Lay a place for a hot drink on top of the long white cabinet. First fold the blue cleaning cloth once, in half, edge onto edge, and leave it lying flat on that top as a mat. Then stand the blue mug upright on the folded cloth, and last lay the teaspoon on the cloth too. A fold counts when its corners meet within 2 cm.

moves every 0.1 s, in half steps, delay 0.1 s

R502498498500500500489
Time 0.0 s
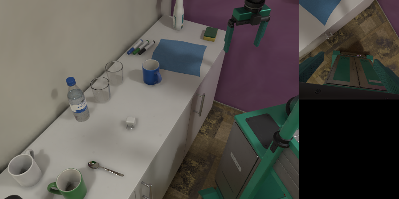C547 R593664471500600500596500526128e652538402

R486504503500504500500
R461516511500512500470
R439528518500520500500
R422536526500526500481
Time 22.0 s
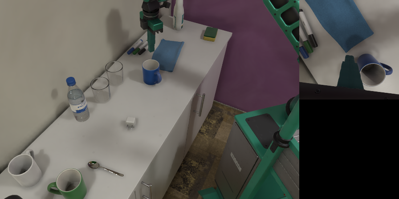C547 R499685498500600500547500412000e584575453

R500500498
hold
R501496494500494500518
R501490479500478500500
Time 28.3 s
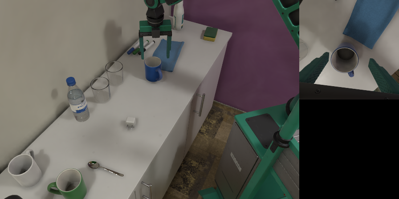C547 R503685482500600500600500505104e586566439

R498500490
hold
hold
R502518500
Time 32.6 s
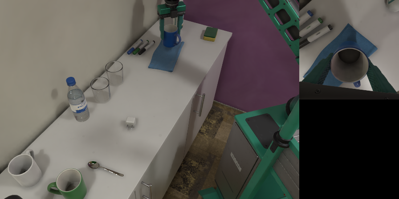C547 R524696539500600500596500528078e588581466

R502520498
R502514498
R502510498500500500524
R502504498
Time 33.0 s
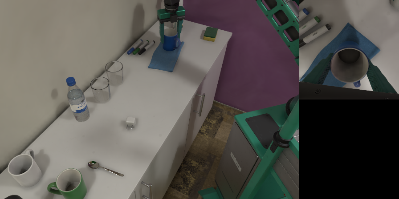C547 R524700539500600500596500528078e587583467

hold
hold
hold
hold
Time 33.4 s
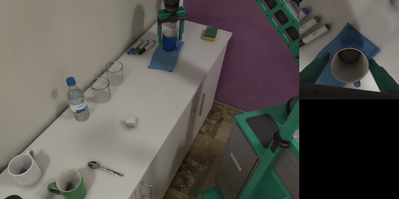C547 R524700539500600500596500528102e587583467

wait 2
R500468498
R499436494
R495412479500496500500
R487414460500490500496
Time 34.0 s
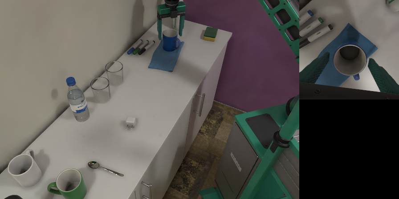C547 R523689537500600500596500529102e590578464

R476440430500486500500
R467476403500486500491
R464500395500486500500
R463504392500484500495e473498463
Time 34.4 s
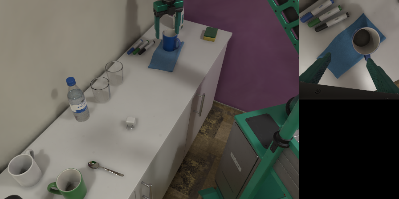C547 R517682519500600500592500539093e590570453

R463504394500484500500
R462502388500484500495
R463502394500486498500
R462504390498484498495
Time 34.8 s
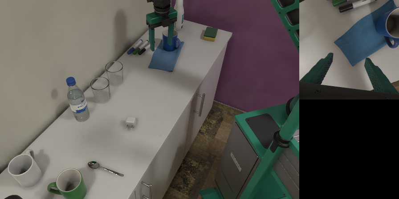C547 R508683495500600500587500550083e586566441

R463502394500484500500
R460500390500484500495
R463502394500484500500
R463502392500484500496
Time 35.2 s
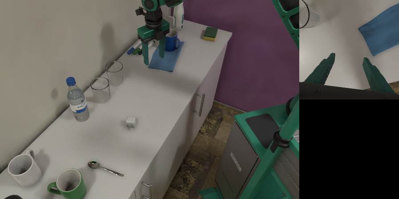C547 R500684472500600500580500560073e584564431

R463500392500486500500
R463502394500486500495
R463504392500484500500
R463504392498484500495
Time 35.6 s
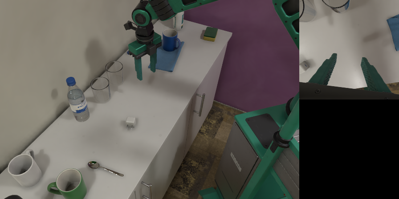C547 R493684452500600501574499568064e581564424

R462502390498484500500
R464502397500486500495
R463502392500484500500
R463502394500484500495
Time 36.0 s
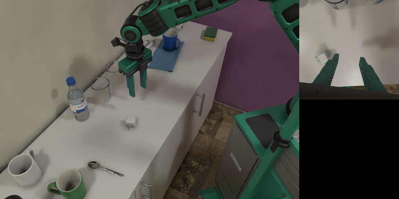C547 R483685425500600500564500577054e575568413

R463502392500484500500
R461502394500484502495
R463504394500484502500
R463502394500486500496
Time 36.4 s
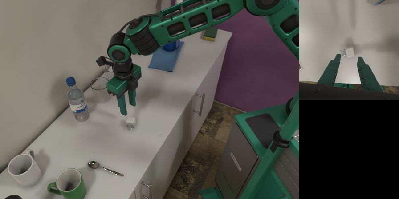C547 R476686405500600500555500583044e570571405

R463504392500486500500
R463504394500484500495
R462510390500484500500
R462520398500484502500
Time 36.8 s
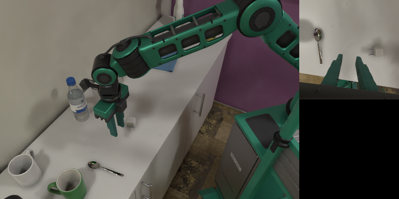C547 R468687382501600500545499589035e564579393

R466536403498484502500
R471548418498486500500
R480548439500488500500
R486536458500492502500
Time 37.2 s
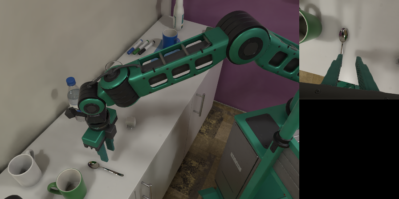C547 R461697361501600500534500594035e555594380

R491518479
hold
hold
hold
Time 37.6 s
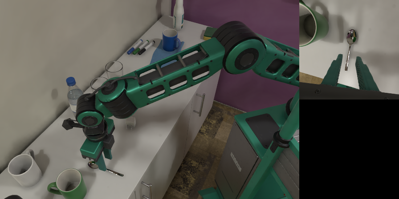C547 R459699358500600500532500595035e554597379

hold
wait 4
R500520500500500500497
R500540500500502500496
R500548500
